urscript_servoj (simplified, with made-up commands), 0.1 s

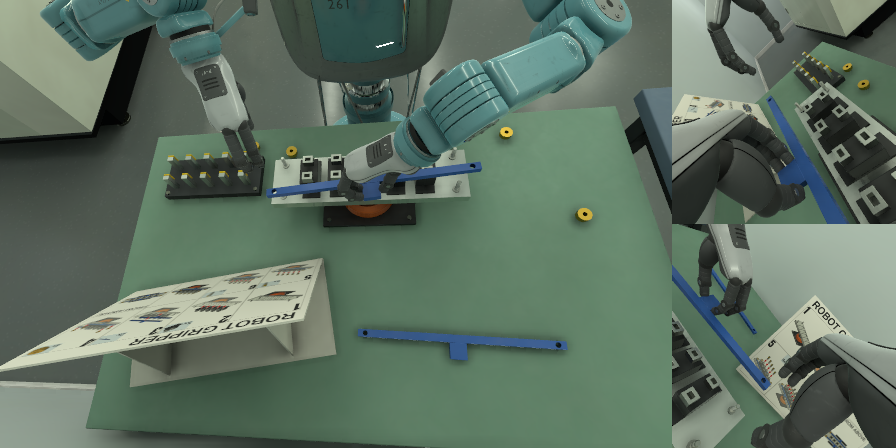R joints 94 51 -62 124 68 -90 53, 491 -180 243, 0 -1 -100, 97 26 0, 63, tips 15 8 125, 21 86 126, 4 86 126. L joints 87 19 -63 77 91 -77 -31, 551 12 179, 0 0 -100, -9 100 0, 24, tips 14 -28 124, 21 -67 125, 4 -67 125. Torso joints 248. Base. Camera 808 22 678, -36 -13 -92, -2 99 -13
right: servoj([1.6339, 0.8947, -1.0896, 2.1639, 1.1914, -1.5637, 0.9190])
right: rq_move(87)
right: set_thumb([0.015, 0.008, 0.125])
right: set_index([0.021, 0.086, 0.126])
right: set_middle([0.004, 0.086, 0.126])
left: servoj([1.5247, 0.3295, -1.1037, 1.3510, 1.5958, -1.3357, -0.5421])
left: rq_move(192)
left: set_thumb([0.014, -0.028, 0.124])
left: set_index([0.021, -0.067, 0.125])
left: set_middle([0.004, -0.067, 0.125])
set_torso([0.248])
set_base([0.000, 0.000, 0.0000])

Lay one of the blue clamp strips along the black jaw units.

right: servoj([1.6321, 0.8947, -1.0905, 2.1644, 1.1899, -1.5624, 0.9196])
right: rq_move(86)
right: set_index([0.021, 0.087, 0.126])
right: set_middle([0.004, 0.087, 0.126])
left: servoj([1.4945, 0.3060, -1.1303, 1.3253, 1.6150, -1.3193, -0.6334])
left: rq_move(231)
left: set_thumb([0.017, -0.059, 0.111])
left: set_index([0.020, -0.046, 0.117])
left: set_middle([0.004, -0.055, 0.121])
